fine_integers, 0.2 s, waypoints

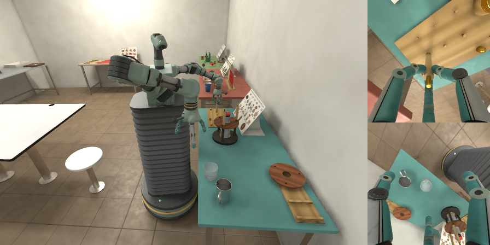R 172 -471 376, 0 0 -100, 0 100 0, 142, tips 0 -82 147, 71 41 147, -71 41 147. L 541 446 123, 0 0 -100, -17 -98 0, 14, tips 0 15 145, 13 -7 145, -13 -8 145. Base. Camera 97 -1179 867, 5 86 -50, 100 -8 -4
17248,-47053,37573,-6,-31399,31,14210,0,-8183,14668,7072,4081,14673,-7074,4082,14672,54142,44619,12283,31290,-2738,14,1360,0,1461,14534,1290,-738,14538,-1290,-754,14536,0,0,0

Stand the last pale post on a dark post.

17236,-47075,37563,5,-31393,-46,14210,0,-8180,14669,7068,4079,14675,-7068,4079,14675,54132,44673,12346,31341,-2764,1,938,0,-659,13228,-1413,754,12538,1314,836,12536,0,7,5
